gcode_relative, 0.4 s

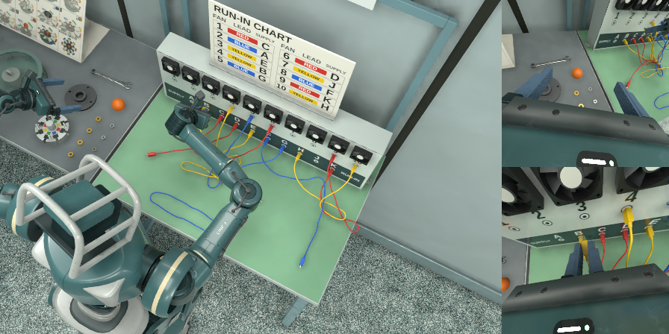R 604 29 154, 71 5 -71, 8 -100 0, 11. L 415 413 211, 75 -39 -53, -46 -89 0, 110. Base. Camera -130 -476 1593, 39 16 -90, 47 -88 4

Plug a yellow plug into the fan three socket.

T1 G91 G1 X24.2 Y-2.6 Z1.0 A0.2 B0.3 C-3.3 S0.0
